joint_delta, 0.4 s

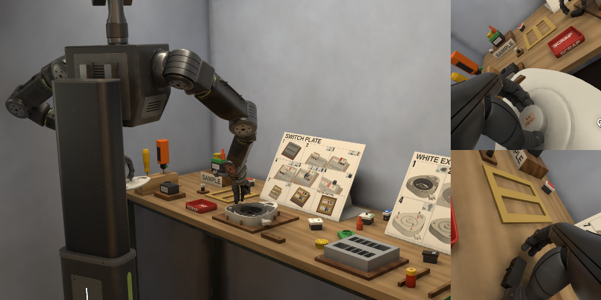R joints 57 18 -108 51 32 -22 68, 589 -124 34, -1 0 -100, 97 24 -1, 56, tips 13 5 104, 20 73 106, 5 74 105, -8 34 55, -18 33 50. L joints 21 71 -75 130 -1 -51 77, 336 227 152, 0 0 -100, -98 20 0, 34, tips 12 -14 104, 21 -59 105, 5 -61 105, -8 -36 47, -18 -35 43. Torso joints 939. Base. Camera -1344 -1073 669, 87 45 -20, 45 -89 -3

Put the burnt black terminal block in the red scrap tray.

R478465495422515540482499t500500500i500500500m500500500r500500499l499500499 L502498500498504500497486t502478495i498512497m500508497r500501501l500500500 B500500500
